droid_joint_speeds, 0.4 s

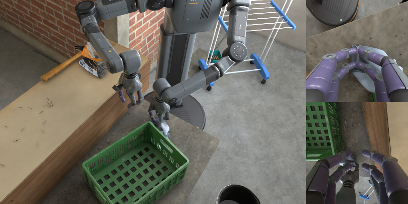R joints -16 79 16 110 -100 94 -12, 480 -430 260, 0 0 -100, -88 -47 0, 27, tips 22 -23 176, 22 23 176, -22 23 176, -22 -24 176. L joints 58 -9 -91 60 -121 79 99, 443 -258 21, 0 0 -100, 90 44 0, 0, tips 22 11 174, 22 -8 173, -22 -9 173, -22 9 174. Torso joints 761. Camera 1405 -593 1354, -62 19 -76, 22 97 7

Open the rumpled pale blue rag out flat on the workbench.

[0.01, 0.01, -0.01, -0.01, 0.01, -0.01, 0.00, 0.82, 0.000, 0.000, 0.000, 0.000, 0.000, 0.000, 0.000, 0.000, 0.000, 0.000, 0.000, 0.000, -0.04, 0.19, -0.06, 0.50, -0.06, 0.09, 0.51, 1.00, 0.000, 0.000, 0.000, 0.000, 0.000, 0.000, 0.000, 0.003, 0.002, 0.000, -0.002, -0.001, 0.000]
